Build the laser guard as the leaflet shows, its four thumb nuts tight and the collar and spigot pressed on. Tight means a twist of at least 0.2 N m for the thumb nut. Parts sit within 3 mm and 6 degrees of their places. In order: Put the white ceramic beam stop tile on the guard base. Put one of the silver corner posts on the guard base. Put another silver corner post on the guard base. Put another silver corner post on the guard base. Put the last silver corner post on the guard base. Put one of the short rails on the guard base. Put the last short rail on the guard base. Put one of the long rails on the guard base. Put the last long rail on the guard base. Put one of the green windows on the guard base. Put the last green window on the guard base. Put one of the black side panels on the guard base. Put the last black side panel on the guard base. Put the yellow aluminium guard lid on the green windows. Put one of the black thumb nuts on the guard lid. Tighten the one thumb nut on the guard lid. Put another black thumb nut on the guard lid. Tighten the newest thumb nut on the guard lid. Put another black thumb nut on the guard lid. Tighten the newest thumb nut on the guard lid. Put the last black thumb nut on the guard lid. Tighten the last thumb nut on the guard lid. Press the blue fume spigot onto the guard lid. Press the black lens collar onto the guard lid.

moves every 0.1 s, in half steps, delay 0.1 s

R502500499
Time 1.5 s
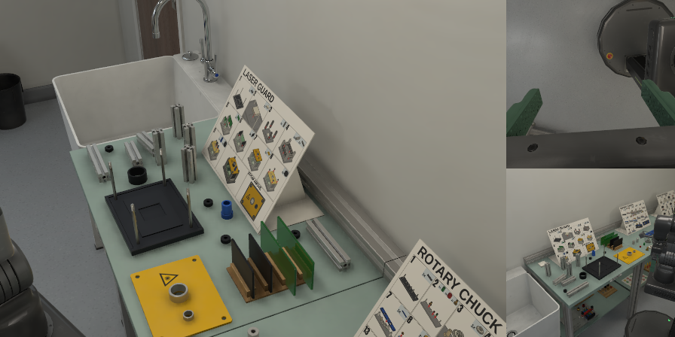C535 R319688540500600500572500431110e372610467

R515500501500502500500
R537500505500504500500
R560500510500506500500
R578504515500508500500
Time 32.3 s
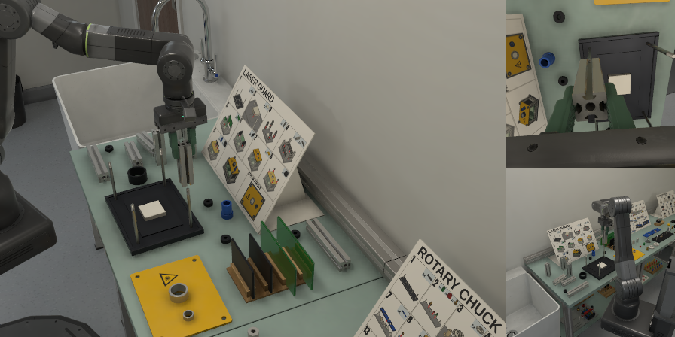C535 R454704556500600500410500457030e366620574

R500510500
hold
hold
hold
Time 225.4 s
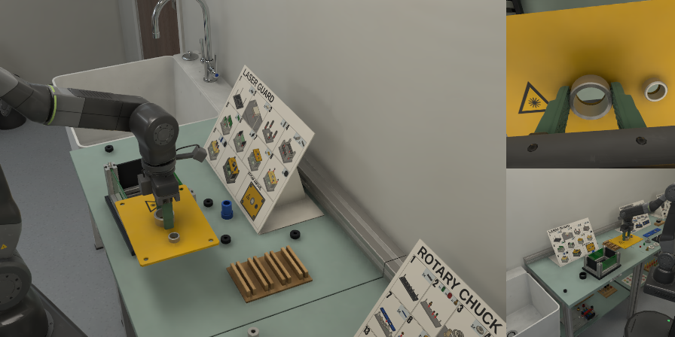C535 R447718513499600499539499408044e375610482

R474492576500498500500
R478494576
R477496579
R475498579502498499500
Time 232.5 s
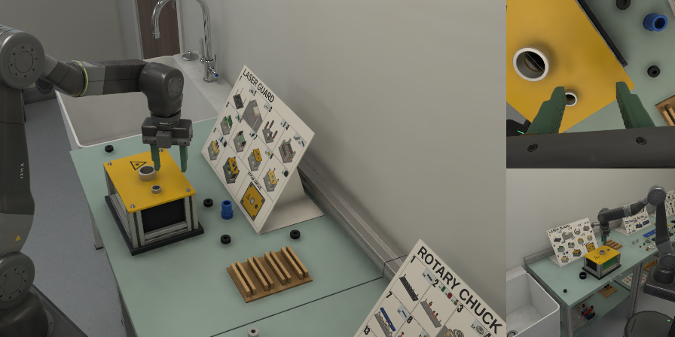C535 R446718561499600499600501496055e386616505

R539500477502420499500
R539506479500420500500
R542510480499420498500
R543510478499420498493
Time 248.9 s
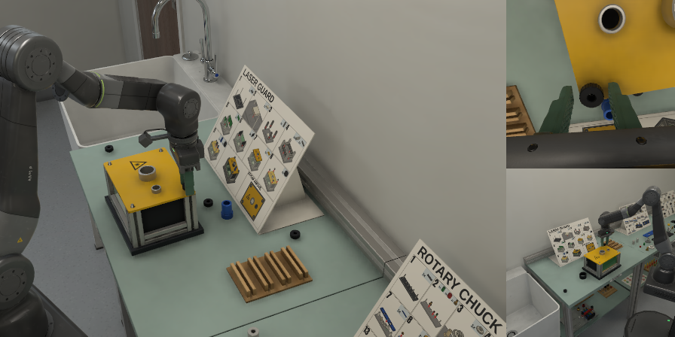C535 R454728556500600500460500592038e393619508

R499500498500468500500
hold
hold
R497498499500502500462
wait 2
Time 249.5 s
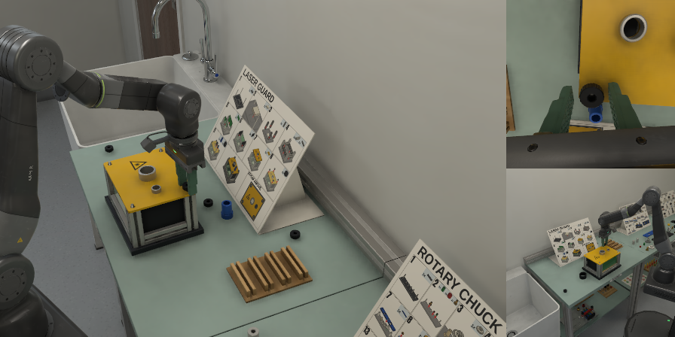C535 R454728556500600500443501582038e393619508

hold
hold
hold
hold
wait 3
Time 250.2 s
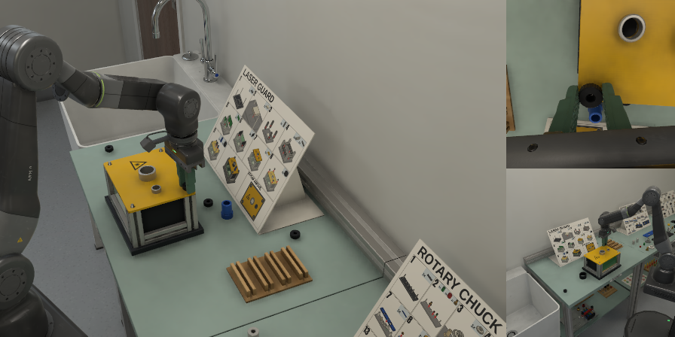C535 R454728556500600500443501582025e393619508

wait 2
R501498497500524500500
R501498497500552500500
R501498497500578500500
R501498497500594500500
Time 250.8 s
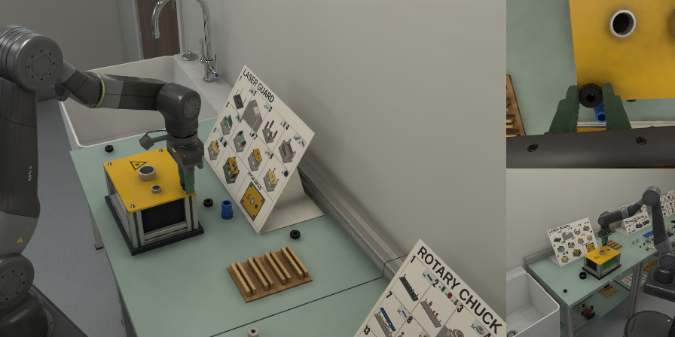C535 R454728556500600499459501591025e393619508

R503498497500602500500
R503498497499602498500
R503498497499602498500
R501498497499602498500
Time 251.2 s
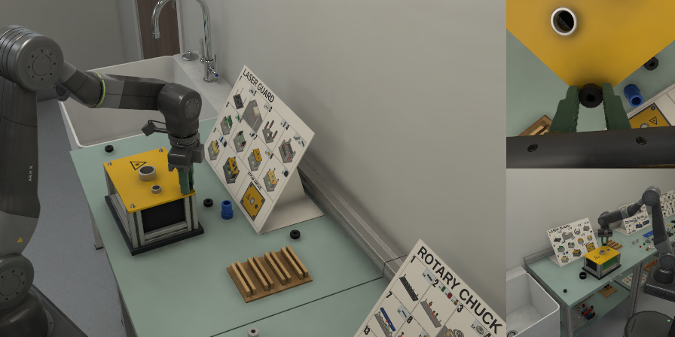C535 R454728556499600499530501596025e393619508

R501498496499604498500
R501498496499604498500
R501498496500602500500
R501498496500602500500
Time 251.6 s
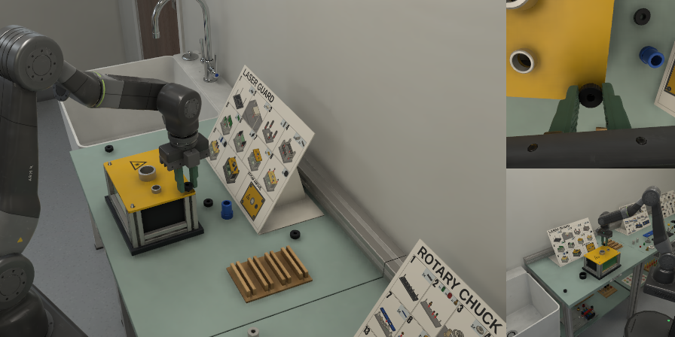C535 R455728556500600500588501548025e393619508

R501498496499604498500
R498498494497604499500
R498498494498602501500
R498498494500602500500
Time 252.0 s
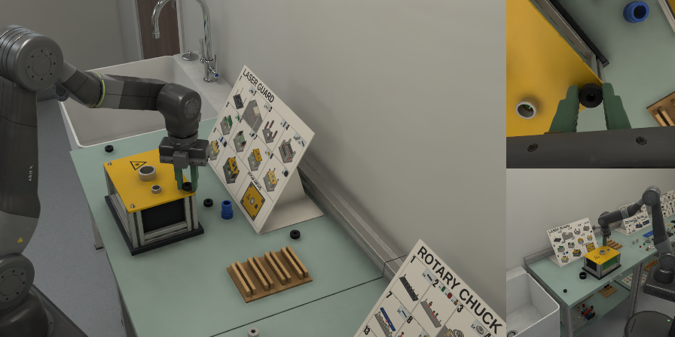C535 R455728556500600500597500474025e393619508

R498498494500602500500
R499498496498602501500
R498496494498604501500
R496496495500604500500
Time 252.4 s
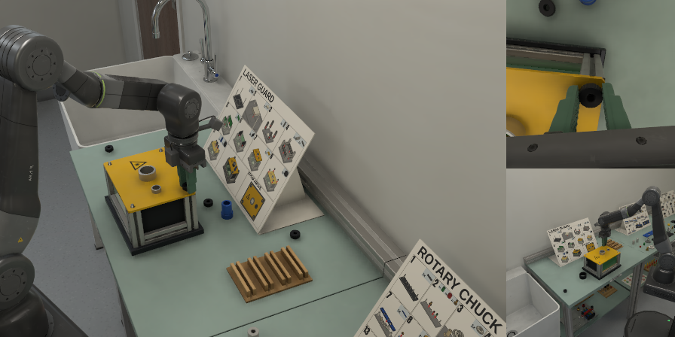C535 R455728556500600500553500415025e393619508

R496498495500602500500
R497498497500602500500
R497498497500602500500
R497498497500602500500
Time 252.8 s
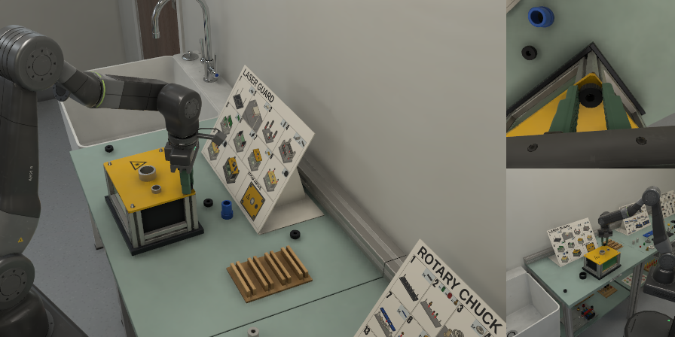C535 R455728556500600500479500402025e393619508

R497498497500602500500
R497498497500602500500
R497498497500602500500
R497498499500604500500
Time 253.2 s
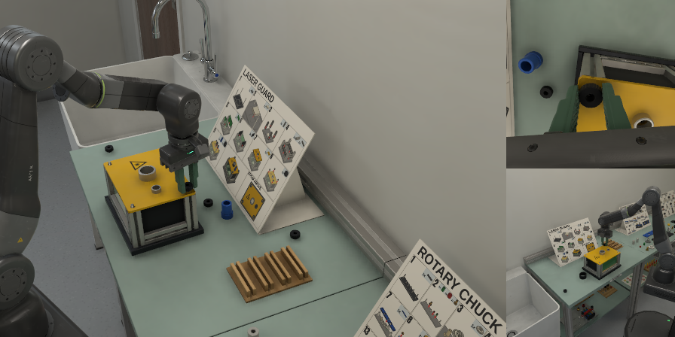C535 R454728556500600500417500444025e393619508

R497498499500604500500
R497498499500598500500
R497498499500580500500
R497498499500558500500
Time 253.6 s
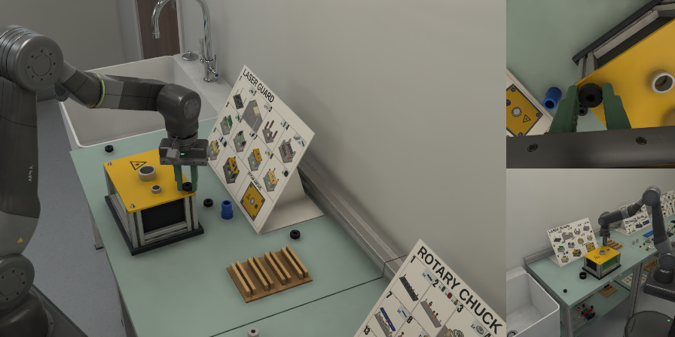C535 R454728556500600500401500516025e393619508

R497498499500532500500
hold
hold
R497498499500500500514
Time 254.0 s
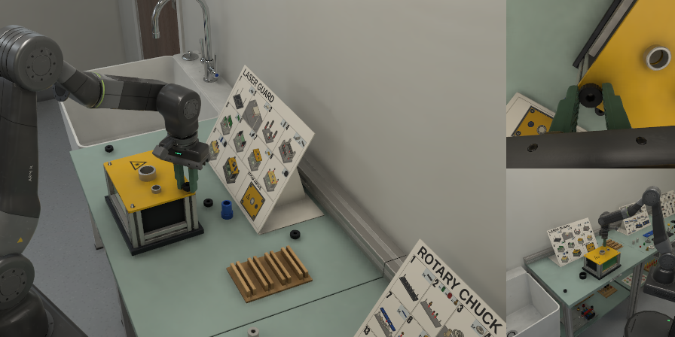C535 R454728556500600500410500543025e393619508

hold
hold
hold
hold
hold
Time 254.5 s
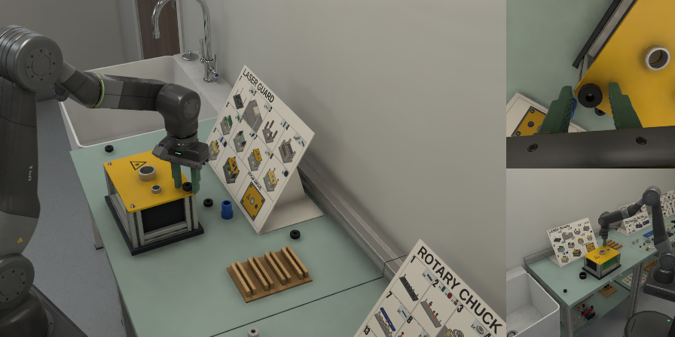C535 R454728556500600500410500543039e393619508

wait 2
R499498498500474500500
R499498498500446500500
R499500498500422500500
R497500499500406500500
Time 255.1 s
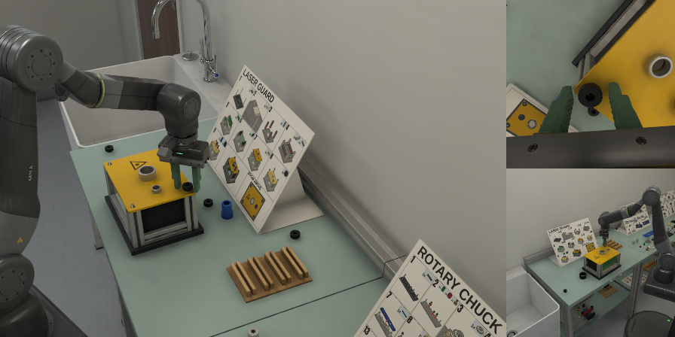C535 R454728556500600500403500524039e393619508

R497498499500400500500
R499498498500398500500
R499498498500398500500
R499500498500398500500
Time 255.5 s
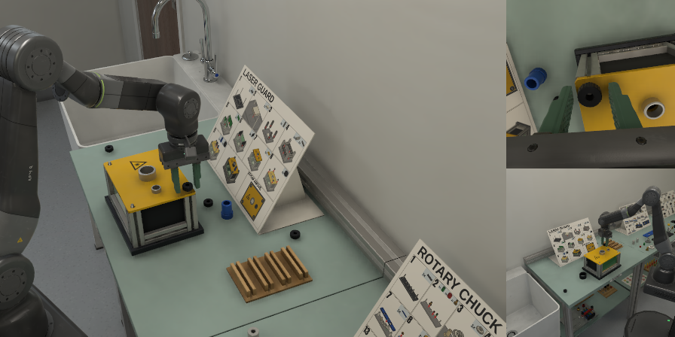C535 R454728556500600500411500453039e393619508

R497498499500398500500
R497498499501398502500
R497498499501400502500
R499500498500400500500
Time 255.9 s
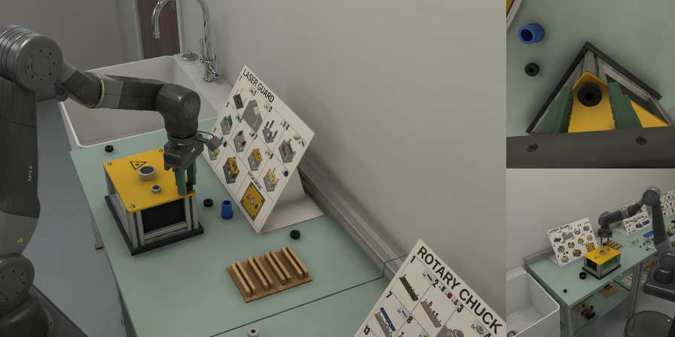C535 R454728556500600500469500405039e393619508

R499500498500398500500
R497498499500398500500
R499498498500398500500
R499498498500398500500
